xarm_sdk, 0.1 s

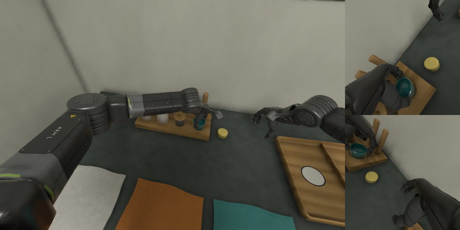R 577 -228 101, 0 0 -100, 94 35 0, 66, tips 15 7 124, 23 87 126, 6 87 125, -10 40 66, -22 39 59. L 594 23 61, 1 3 -100, -94 33 0, 49, tips 14 -15 124, 23 -78 126, 6 -80 125, -11 -43 56, -22 -41 51. Base. Head 14 43. Camera 90 19 596, 68 18 -71, 25 -97 -1
right.set_servo_cartesian([577.2, -228.4, 101.5, -179.8, -0.1, 110.4])
right.set_gripper_position(581)
right.move_thumb(15.0, 6.6, 124.3)
right.move_index(23.4, 87.3, 125.6)
right.move_middle(6.4, 87.1, 125.5)
right.move_ring(-9.9, 40.4, 65.7)
right.move_little(-21.6, 39.1, 59.4)
left.set_servo_cartesian([594.5, 22.7, 60.8, -179.9, 2.1, -109.5])
left.set_gripper_position(436)
left.move_thumb(14.5, -14.8, 124.3)
left.move_index(23.4, -78.4, 125.5)
left.move_middle(6.3, -79.7, 125.1)
left.move_ring(-10.5, -43.0, 56.2)
left.move_little(-21.7, -41.4, 51.1)
base.move(0.0, 0.0, 0.0)
head.move(14.3, 43.1)

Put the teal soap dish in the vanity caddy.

right.move_thumb(14.8, 6.4, 124.3)
right.move_index(23.3, 87.4, 125.6)
right.move_middle(6.5, 87.3, 125.5)
right.move_ring(-9.9, 40.8, 65.6)
right.move_little(-21.6, 39.4, 58.7)
left.set_servo_cartesian([594.6, 24.0, 56.9, -179.8, 0.8, -109.5])
left.set_gripper_position(306)
left.move_thumb(15.8, -38.2, 120.1)
left.move_index(22.5, -66.9, 123.3)
left.move_middle(6.3, -67.8, 122.3)
left.move_ring(-10.8, -43.4, 56.0)
left.move_little(-21.3, -41.4, 51.1)
head.move(14.1, 43.1)
